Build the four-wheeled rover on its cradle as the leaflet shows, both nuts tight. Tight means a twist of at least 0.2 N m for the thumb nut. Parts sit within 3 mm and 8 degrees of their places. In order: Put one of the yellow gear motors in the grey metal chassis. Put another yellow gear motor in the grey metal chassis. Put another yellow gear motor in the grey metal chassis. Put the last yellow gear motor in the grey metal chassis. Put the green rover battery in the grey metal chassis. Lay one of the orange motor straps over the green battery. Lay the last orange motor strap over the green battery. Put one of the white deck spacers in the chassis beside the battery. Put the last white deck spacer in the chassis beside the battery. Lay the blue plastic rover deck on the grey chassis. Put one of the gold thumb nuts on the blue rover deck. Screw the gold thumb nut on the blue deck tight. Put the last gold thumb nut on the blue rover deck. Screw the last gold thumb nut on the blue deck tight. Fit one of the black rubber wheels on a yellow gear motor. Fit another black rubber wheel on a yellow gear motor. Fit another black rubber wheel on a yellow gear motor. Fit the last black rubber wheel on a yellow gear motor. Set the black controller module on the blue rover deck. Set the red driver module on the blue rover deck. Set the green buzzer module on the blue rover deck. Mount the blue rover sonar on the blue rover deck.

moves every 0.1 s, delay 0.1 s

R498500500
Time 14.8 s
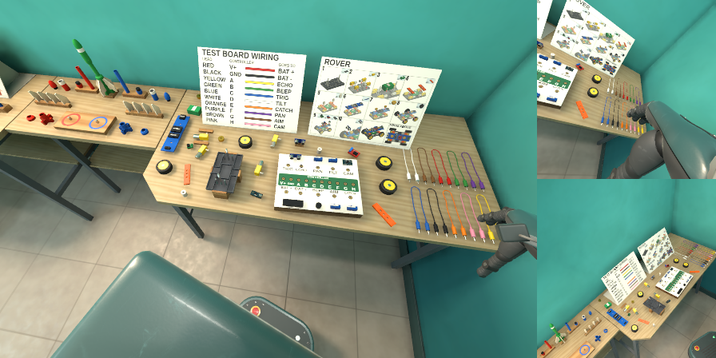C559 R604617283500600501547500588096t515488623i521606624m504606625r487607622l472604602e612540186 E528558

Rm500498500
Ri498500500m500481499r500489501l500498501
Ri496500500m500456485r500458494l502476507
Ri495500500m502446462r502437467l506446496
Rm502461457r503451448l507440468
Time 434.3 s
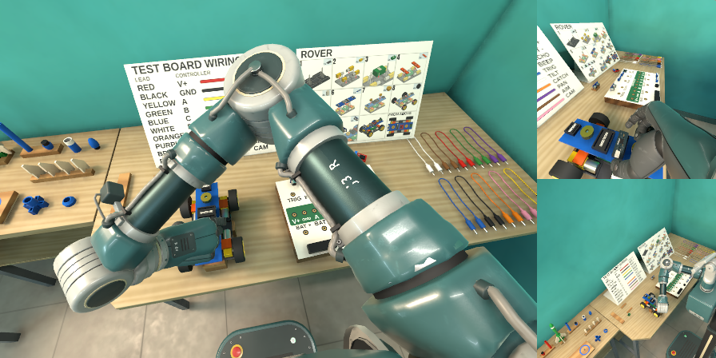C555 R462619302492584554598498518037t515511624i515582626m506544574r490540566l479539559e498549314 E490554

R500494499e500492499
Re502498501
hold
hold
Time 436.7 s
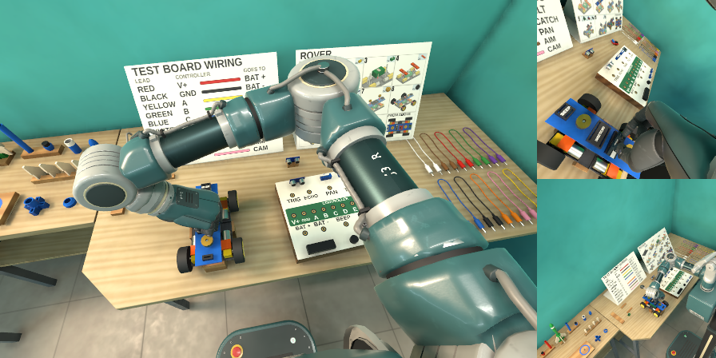C555 R462618303491600498598509518004t516535623i515563625m507544571r490541563l479539557e516556322 E490554

R498504499t500502499i501493498l500500499
R498504499t500503499i501492498m500500498
R499499499500500500500t500504499i501490497r500501499l500501499
R498498498i502489497r500501499l500501499
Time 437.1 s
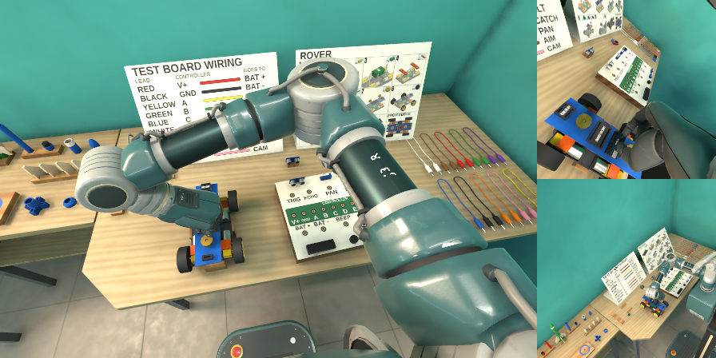C555 R462619303491600498598509518002t516536622i515564625m507544570r490540562l479539556e516557322 E490554

R497500498t501504499i502489497m500500499r500501498
Ri502489497m500500499l500500499
Rt501504499i502488496m500500498
Rt500503499i502487496l500500499
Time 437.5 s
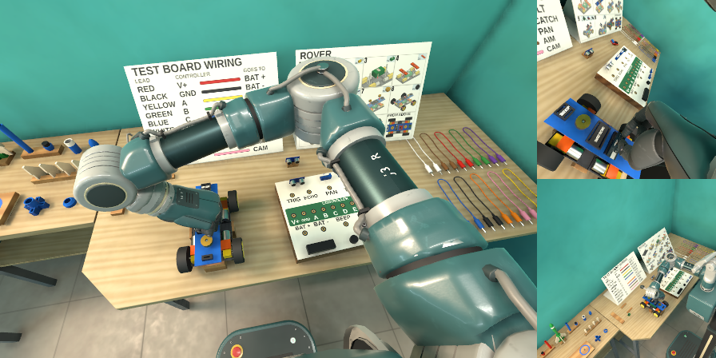C555 R462618303492600498598508518000t516541621i516561625m507544568r490542560l479540555e516556322 E490554

Rt500504498i502486495r499500499
R496504498t500503498m500501498r499501498l500501498
R496506499t500502499m500501498r500501498
R495506499t500499501i502488496m500500497r500501498l500501498
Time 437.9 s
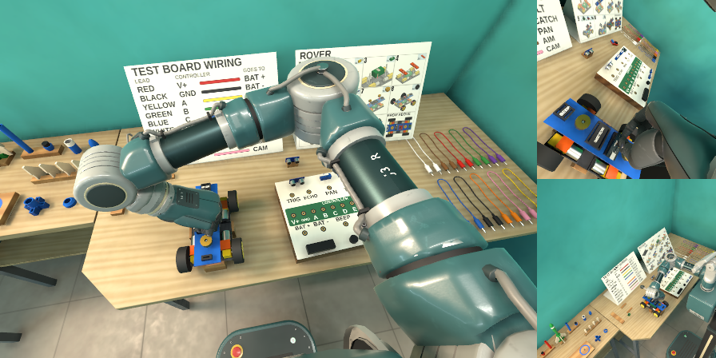C555 R462619303492600498598508518000t517545619i516560624m507544566r490542559l478541554e515556322 E490554

R495506498t500497501i502489496m500500498r500501498
R495506498t498486505i499501501m499499507r500498506l501498505
R495506498m499499507r500498506
R496505499l500499504
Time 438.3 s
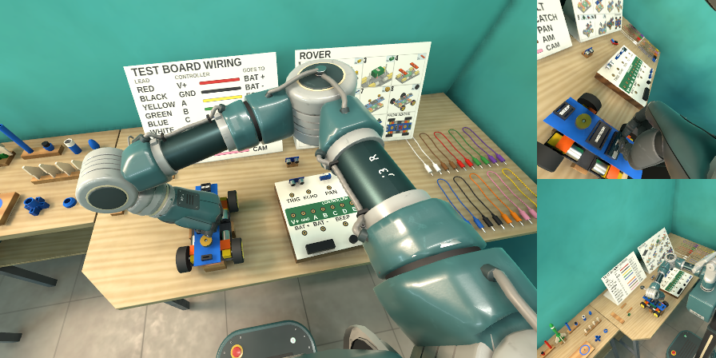C555 R462620303492600498598508518000t516541621i515564625m507544566r490542558l478541553e515557322 E490554

R498506498t499492503m500500502r500500502l500500502
Rt500490503i501495499m500500502r500500502l500500502
R497507497t500488503i501494499m500500502r500500502
R497507497t499487503m500500502r500500502
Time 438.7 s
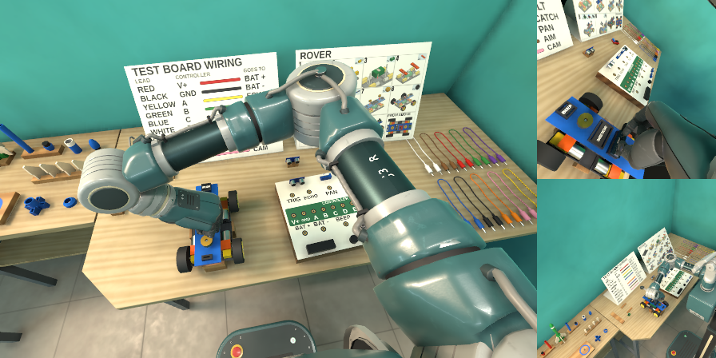C555 R462621303492600498598508518000t516539622i515565626m506543571r490541564l478539558e515558322 E490554

R497508498t499485504i501494499m500500502
Rt498484504i500493499
Rt498483504m500501501
Rt498481503
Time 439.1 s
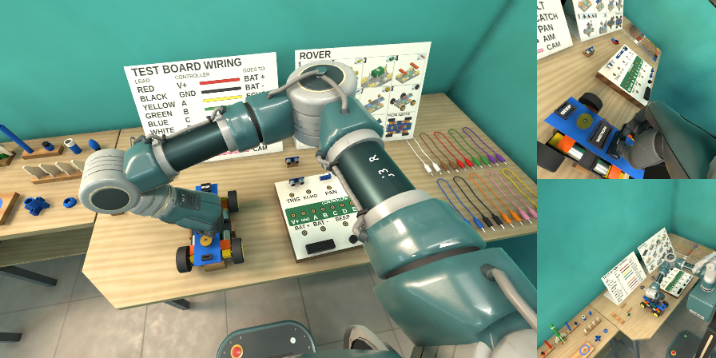C555 R462621304492600498598509518000t516538623i515564626m506543574r490541566l478539559e515558322 E490554

Rt498480503i501494498
R495507497t498479504i501494498
R495505497t498478504i501494498
R495503497t498477504
R495502497t498476503i501493498
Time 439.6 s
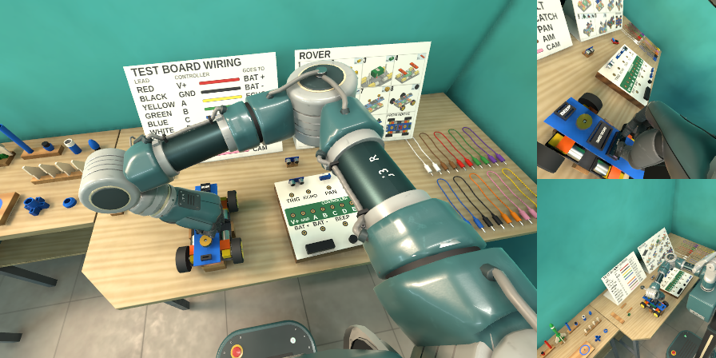C555 R462621304491600498598509518001t516537623i515563626m506544574r490541566l478539559e515558322 E490554

R495501497t498476503
Rt497476502
R496502498i500497499
R496502498
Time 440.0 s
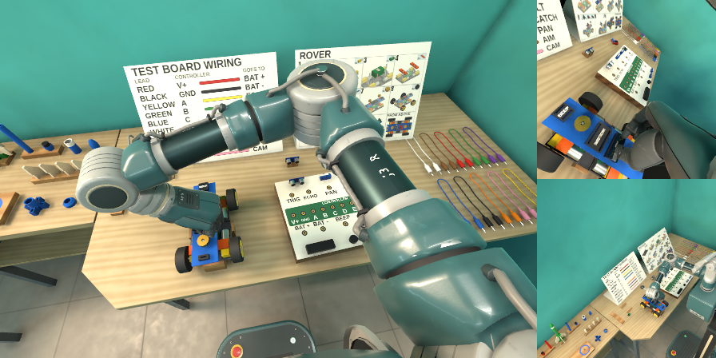C555 R462620303492600498598508518005t516532625i516559624m506544574r490541566l478539559e515557322 E490554

R496501498i499501500
Rt496482501i499503501
R496501498t496484501i499504501
Rt498498500i499503501
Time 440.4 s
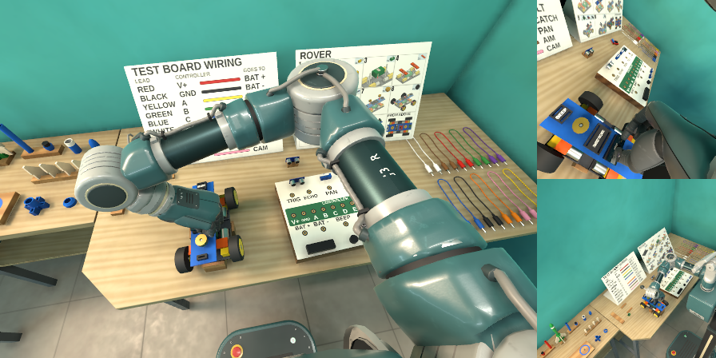C555 R462619303492600498598508518007t516528625i516556623m506544574r490541566l478539559e515557322 E490554

R497501498t500508498i500499500m500500498r500500498l501500499
Rt501514496i501493498m500500497r500500497l501500497
R498500498t502513496i502489496m500500497r500500497
Rt500496502i500502501m500500501r500500502l500500502
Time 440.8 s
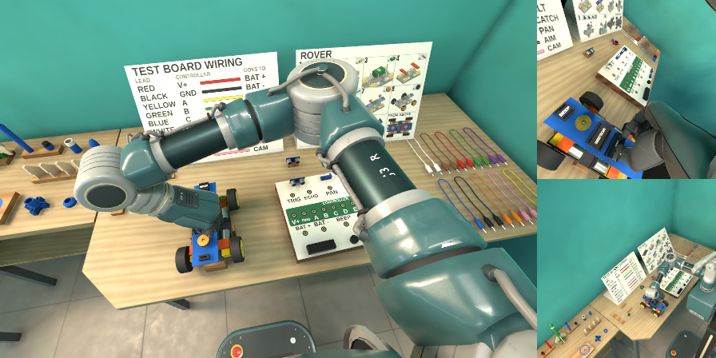C555 R462619303492600498598509518002t515535623i516560625m506544573r490541564l479539558e516557322 E490554

Rt499491503r500500502l500500502
Ri499503501r500500502
Rm500500501l500500501
hold
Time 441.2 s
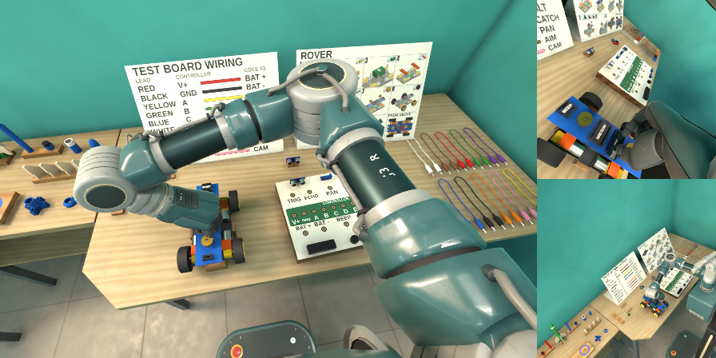C555 R462619303491600498598509518006t515532624i516562626m506544573r490541565l479539559e516557322 E490554

Ri500500499
R500499499t500495500i500504499
R500498499t500490500i500510500e500493501
R500496499t500485500i500515500e501491500
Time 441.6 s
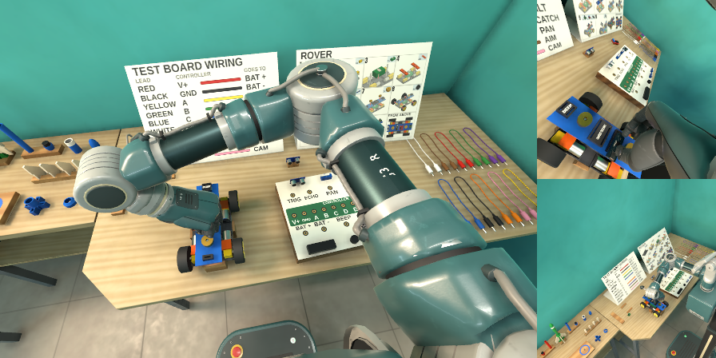C555 R462619303491600498598509518008t515531624i515563625m506544574r490541566l479539560e516557322 E490554

R500496499t500484500i500516500e500494500
R499496499e497497499
R497496499501500498500
R495497499501500496500
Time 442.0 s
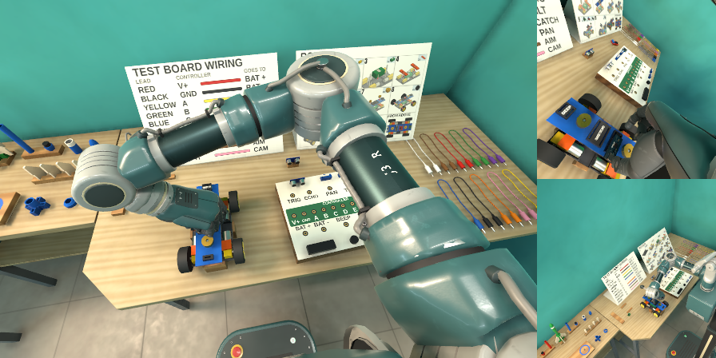C555 R462618303491600498598509518035t515513624i515581625m506544574r490541566l479539560e516554322 E490554

R494497498501500496500
R495497499501500496500
R495497499502500496500
R496498499
